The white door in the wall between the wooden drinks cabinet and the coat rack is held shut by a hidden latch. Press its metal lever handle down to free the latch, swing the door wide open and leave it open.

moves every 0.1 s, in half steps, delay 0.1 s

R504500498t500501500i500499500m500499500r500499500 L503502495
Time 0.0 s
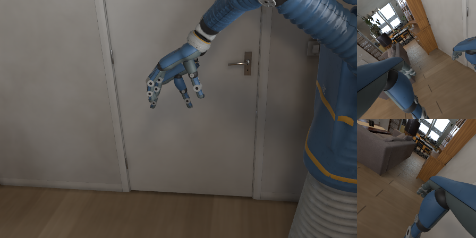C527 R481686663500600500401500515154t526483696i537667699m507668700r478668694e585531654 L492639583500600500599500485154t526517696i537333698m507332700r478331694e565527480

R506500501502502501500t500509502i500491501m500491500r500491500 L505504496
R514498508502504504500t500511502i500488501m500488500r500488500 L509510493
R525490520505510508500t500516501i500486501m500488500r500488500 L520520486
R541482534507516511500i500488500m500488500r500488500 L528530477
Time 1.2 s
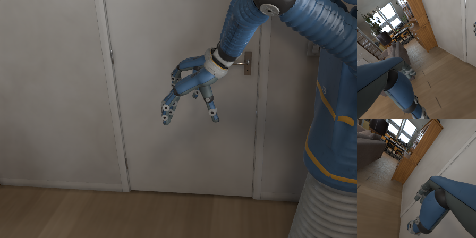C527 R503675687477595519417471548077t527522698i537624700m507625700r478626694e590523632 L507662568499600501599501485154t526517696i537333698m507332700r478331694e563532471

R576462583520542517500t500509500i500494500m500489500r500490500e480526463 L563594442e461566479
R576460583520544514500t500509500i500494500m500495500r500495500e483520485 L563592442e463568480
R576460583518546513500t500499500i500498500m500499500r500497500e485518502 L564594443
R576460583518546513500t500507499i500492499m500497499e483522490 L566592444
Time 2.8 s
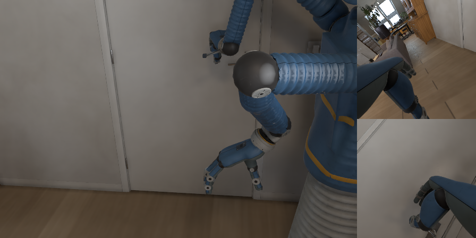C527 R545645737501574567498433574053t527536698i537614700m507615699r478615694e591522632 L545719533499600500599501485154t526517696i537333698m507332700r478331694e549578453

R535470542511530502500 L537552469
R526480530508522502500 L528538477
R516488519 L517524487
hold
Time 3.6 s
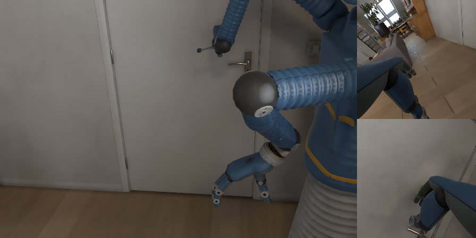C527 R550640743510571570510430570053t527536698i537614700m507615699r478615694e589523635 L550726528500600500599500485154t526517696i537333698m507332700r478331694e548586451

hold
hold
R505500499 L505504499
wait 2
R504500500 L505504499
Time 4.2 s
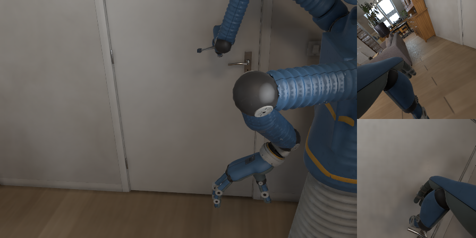C527 R551640743510571570510429570053t527536698i537614700m507615699r478615694e589523634 L550727528500600500599500485154t526517696i537333698m507332700r478331694e548586451

hold
hold
R509506501
R515512502
R528526508500502500500
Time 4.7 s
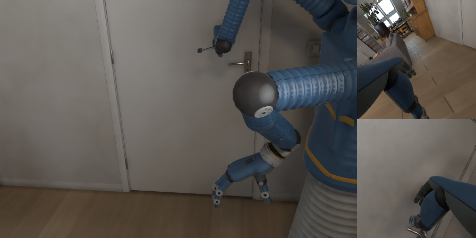C527 R551640743510571570510429570053t527536698i537614700m507615699r478615694e589523635 L551727528500600500599500485154t526517696i537333698m507332700r478331694e548586451

R537538515
R551556524
R561572534
R565586543502502501500
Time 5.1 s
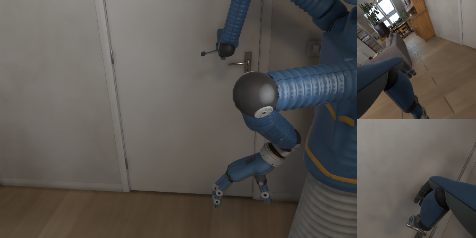C527 R559650747511571570510429570053t527536698i537614700m507615699r478615694e586528638 L551727528500600500599500485154t526517696i537333698m507332700r478331694e548586451

R563594554
R557598557
R550598560 L503502499
R539598556
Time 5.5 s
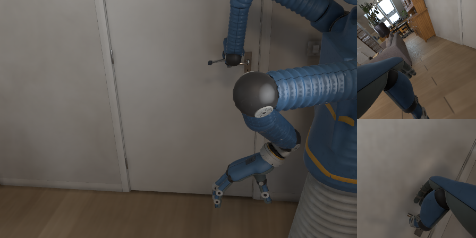C527 R567663755511571570511429570053t527536698i537614700m507614699r478615694e578540646 L551727528500600500599500485154t526517696i537333698m507332700r478331694e548586451

R530598551
R518600536
R513600522
R509592508498500492500
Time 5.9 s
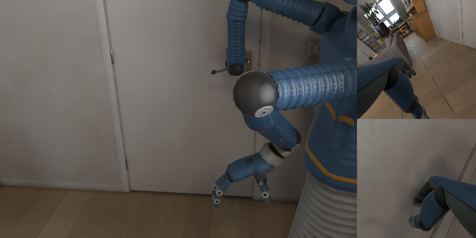C527 R571681763511570570511429569053t527536698i537614700m507615699r478615694e572555654 L551727528500600500599500485154t526517696i537333698m507332700r478331694e548586451

R512580500498500485500
R517566494496500472500e478576506
R523558493494500464500e482566503
R527548490492498458500e485560502
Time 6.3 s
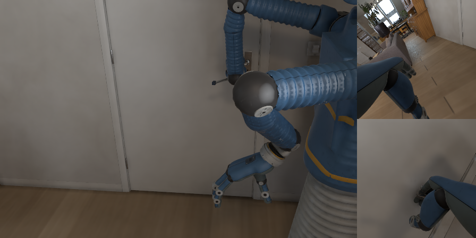C527 R573691763520569569503429570054t527536698i537616700m507614699r478615694e569566656 L551727528500600500599500485154t526517696i537333698m507332700r478331694e548586451

R529538490491498457500i500498500e489548503
R528530491491498460500
R526524492494498464500i500497500
R524518491495500469500
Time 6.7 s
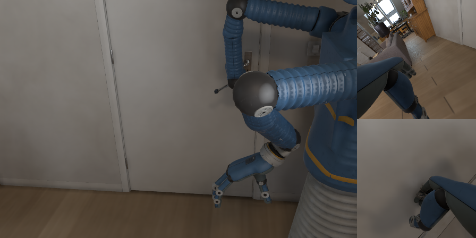C527 R578696762536566566487433574054t527536698i537616700m507614699r478615694e568571656 L551727528500600500599500485154t526517696i537333698m507332700r478331694e548586451

R520514491497500475500i500496499
R516512489496500479500
R511508486497500486500
R506506478496500491500i500497500
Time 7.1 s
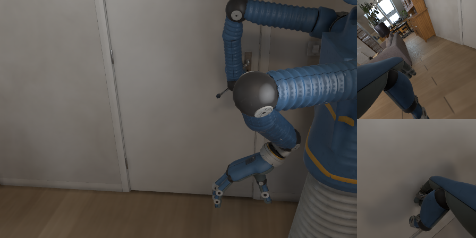C527 R581697761544562565479437575053t527536698i537614699m507614699r478615694e567573656 L551727528500600500599500485154t526517696i537333698m507332700r478331694e548586451

R500504472499502495500m500501501
R493502456499504497500
R487500441500506500500
R476500420500508504500
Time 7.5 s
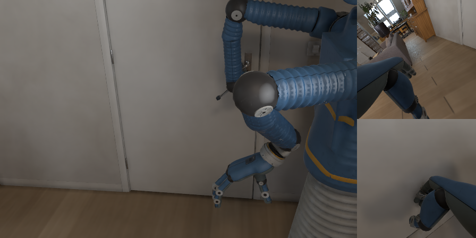C527 R581698756547562564480438575053t527536698i537615700m507614700r478615694e567572654 L551727528500600500599500485154t526517696i537333698m507332700r478331694e548586451

R465496402502510508500i500496500
R452494385503512514500
R442492375504512516500e490510443
R434490372505514519500e491506437
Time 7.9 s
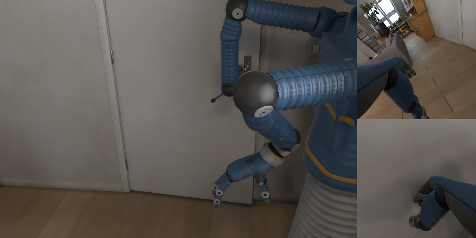C527 R573697737546564562490435575052t527536698i537615700m507612700r478615694e567570646 L551727528500600500599500485154t526517696i537333698m507332700r478331694e548586451

R429488374506514522500i500496499m500503500
R425486376506514525500i500496499
R421484378508514526500m499505500
R420484385508514526500m499506501
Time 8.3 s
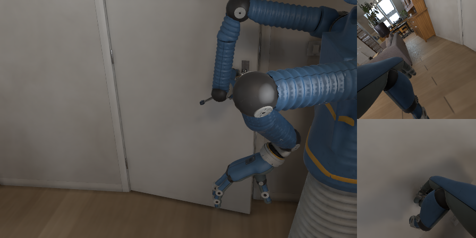C527 R562695720543567561504431573051t527536698i537614699m507611699r478615694e566569636 L550727528500600500599500485154t526517696i537333698m507332700r478331694e548586451

R420482392508512526500
R425482404508510526500m500507502
R432484415507508523500m500508502
R443486431506506517500m501508502
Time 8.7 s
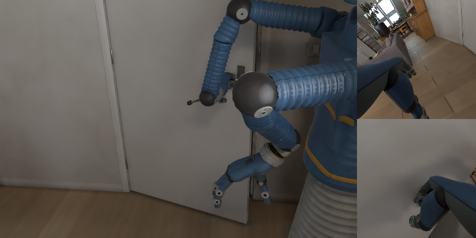C527 R549692704537570561520429568051t527536698i537614699m506612699r478615694e566570629 L550727528500600500599500485154t526517696i537333698m507332700r478331694e548586451

R455488447505506515500m501508502
R468490464i500497500m501509502e492538505
R478494478502500508500e491538518
R488496488m500509502
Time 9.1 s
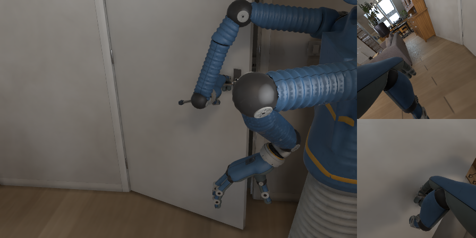C527 R543691697535570562527429565052t527536698i537615700m507613699r478615694e566571627 L550727527500600500599500485154t526517696i537333698m507332700r478331694e548586451

Rm500509502
Ri500496500
Rm500509501
Ri500495500
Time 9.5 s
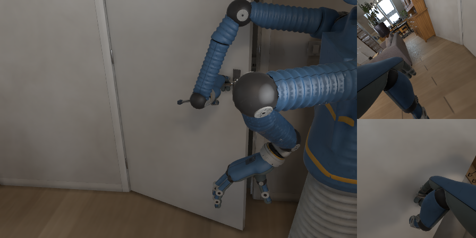C527 R542690696534571562528429565054t527536698i537616700m507615700r478615694e566571628 L551727528500600500599500485154t526517696i537333698m507332700r478331694e548586451

hold
R501494503500498500500
R500486504502498501500i500494499
R498466503502498504500m499507502
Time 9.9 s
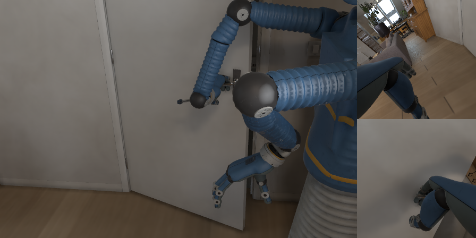C527 R542690696533571562528430565053t527536698i537614700m507616700r478615694e566570628 L550727528500600500599500485154t526517696i537333698m507332700r478331694e548586451

R499444506503496507500
R497416501503496507500i499496499
R494390494502498504500m500503500
R505384473502498501500m500502500
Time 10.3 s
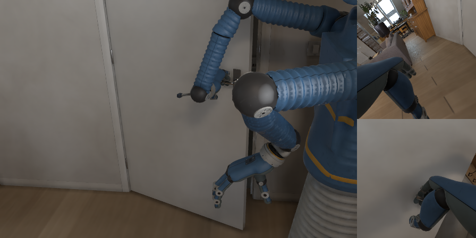C527 R541678697529571564530430565054t527536698i536610699m506620701r478615694e569560627 L551727528500600500599500485154t526517696i537333698m507332700r478331694e548586451

R522396443503494499500i500502500m500497499
R552424421504490498500i501504501m500495499e521454473
R582452409505484499500m500495499e518466466
R607480415507480497500e509484485
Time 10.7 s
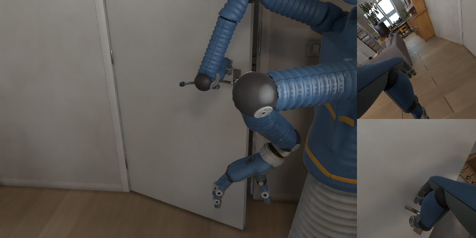C527 R546664686525570566526429565053t527536698i537613700m507616700r478615694e575545622 L550727528500600500599500485154t526517696i537333698m507332700r478331694e548586451

R622506424507478497500i500501500m500498500e499504490
R630528435505478496500e489526491
R632546446503480495500e474548508
R632562458501480494500e466566503
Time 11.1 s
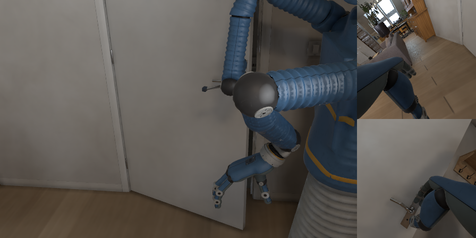C527 R564665675515568572516427566053t527536698i537614700m507614700r478615694e577542619 L551727528500600500599500485154t526517696i537333698m507332700r478331694e548586451

R631572471499480495500e456586518
R628582488499478495500e451604520
R624590507498476496500e449618523
R615596529496474495500e449638539
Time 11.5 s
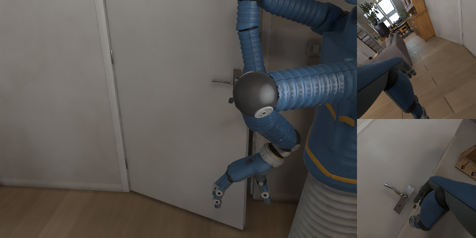C527 R583676673506567574505426567053t527536698i537614700m507614700r478615694e571555619 L551727528500600500599500485154t526517696i537333698m507332700r478331694e548586451

R602598552495472497500e454644542
R585598572495470497500e461644537
R571596587495470497500e473642526
R557594595495468497500e483642518
